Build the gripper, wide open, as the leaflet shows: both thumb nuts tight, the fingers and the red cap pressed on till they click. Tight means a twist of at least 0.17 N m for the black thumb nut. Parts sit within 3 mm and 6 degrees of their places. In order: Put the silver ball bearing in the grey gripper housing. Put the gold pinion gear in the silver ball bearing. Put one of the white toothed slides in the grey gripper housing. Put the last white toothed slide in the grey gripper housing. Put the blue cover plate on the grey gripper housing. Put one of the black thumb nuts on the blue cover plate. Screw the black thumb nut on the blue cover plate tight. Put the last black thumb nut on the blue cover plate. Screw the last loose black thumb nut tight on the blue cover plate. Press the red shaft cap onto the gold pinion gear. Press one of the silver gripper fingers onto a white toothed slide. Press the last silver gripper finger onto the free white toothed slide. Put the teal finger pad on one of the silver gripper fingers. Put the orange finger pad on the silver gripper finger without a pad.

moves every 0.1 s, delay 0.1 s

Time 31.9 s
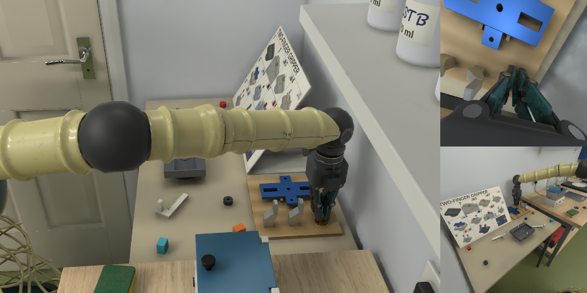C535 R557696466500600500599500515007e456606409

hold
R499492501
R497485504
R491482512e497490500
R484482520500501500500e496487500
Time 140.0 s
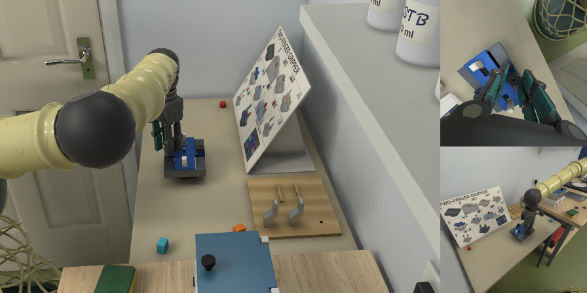C535 R462684518499600500430500572027e451597402

R500500500500500500500
hold
hold
R499500501500514500500
R500500501500535500500e497490503
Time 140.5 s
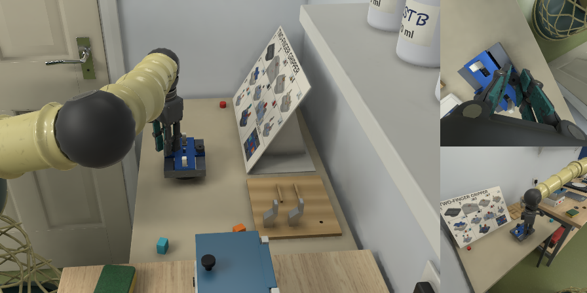C535 R462684518499600500430500571021e451597402

R500500501500547500500
R500500501500550500500e495485504
R500500501500551500500e495486504
R500500501500551500500
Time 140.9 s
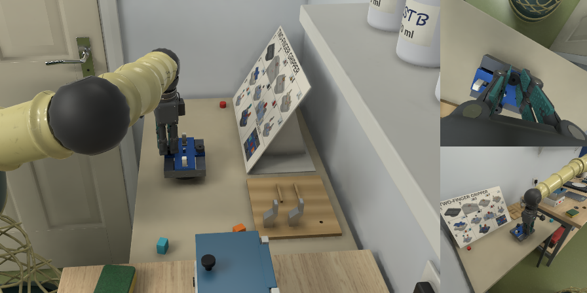C535 R462685518499600500496500600021e448590404

R500500501500551500500e494483506
R500500501500551500500
R500500501500551500500e493482508
R499500501499551500500
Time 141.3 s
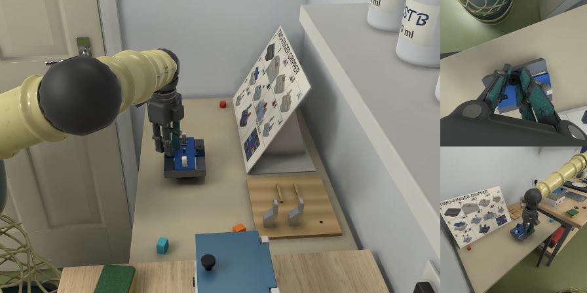C535 R462685518500600501568499573021e445582407

R499500501499553500500e491479511
R499500501500553500500
R499500501500553500500e489478514
R499500501500553500500
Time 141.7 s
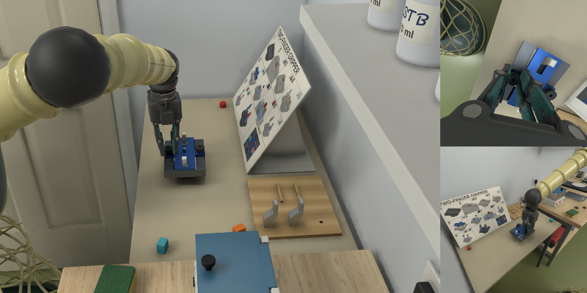C535 R462685518500600501599500512021e442575411

R499500501500554500500e487476517
R499500501500553500500
R499500501500553500500e485475522
R499500501500553500500
